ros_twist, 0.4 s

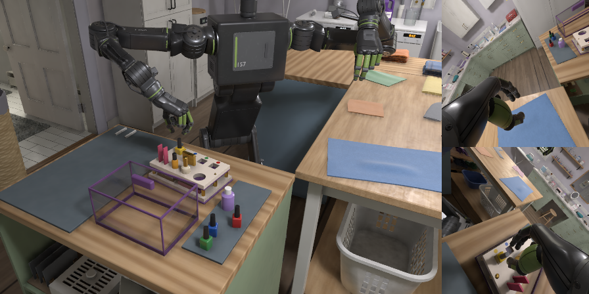R 311 -331 151, 0 2 -100, 34 94 2, 24, tips 15 27 124, 24 66 126, 7 66 125, -10 40 66, -21 39 59. L 400 249 325, 1 0 -100, -91 42 -1, 32, tips 15 -23 124, 24 -70 125, 7 -70 125, -10 -41 66, -21 -39 60. Base. Camera 1366 -479 698, -83 23 -50, 26 96 1

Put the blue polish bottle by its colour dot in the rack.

right_twist: {linear: {x: 0.013, y: 0.006, z: 0.001}, angular: {x: 0.00, y: 0.01, z: -0.04}}
right_gripper: {position: 0.024}
right_thumb: {thumb_x: 0.000, thumb_y: 0.000, thumb_z: 0.000}
right_index: {index_x: 0.000, index_y: 0.000, index_z: 0.000}
right_middle: {middle_x: 0.000, middle_y: 0.000, middle_z: 0.000}
right_ring: {ring_x: 0.000, ring_y: 0.000, ring_z: 0.000}
right_little: {little_x: 0.000, little_y: 0.000, little_z: 0.000}
left_twist: {linear: {x: 0.000, y: 0.000, z: 0.000}, angular: {x: 0.00, y: 0.00, z: 0.00}}
left_gripper: {position: 0.032}
left_thumb: {thumb_x: 0.000, thumb_y: 0.000, thumb_z: 0.000}
left_index: {index_x: 0.000, index_y: 0.000, index_z: 0.000}
left_middle: {middle_x: 0.000, middle_y: 0.000, middle_z: 0.000}
left_ring: {ring_x: 0.000, ring_y: 0.000, ring_z: 0.000}
left_little: {little_x: 0.000, little_y: 0.000, little_z: 0.000}
cmd_vel: {linear: {x: 0.000, y: 0.000}, angular: {z: 0.000}}
